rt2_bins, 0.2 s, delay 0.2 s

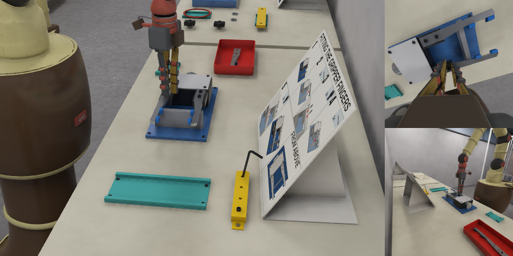R 465 40 93, 0 0 -100, -8 -100 0, 14. Base. Camera 984 -1097 691, -32 80 -50, 93 36 -1

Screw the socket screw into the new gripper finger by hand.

0 127 129 128 127 127 204 228 128 128 128
